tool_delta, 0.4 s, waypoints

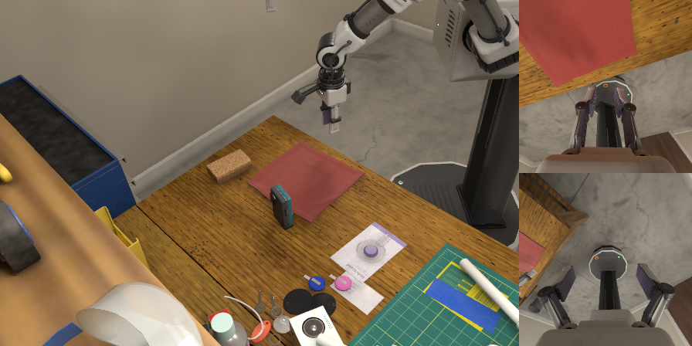R -30 628 1380, 0 100 0, 4 0 100, 96. L 101 816 1036, -2 100 4, -36 -5 93, 30. Camera 915, -7 68 73, 99 11 0

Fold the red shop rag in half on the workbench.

R500501500500500500500 L484387519499502455500
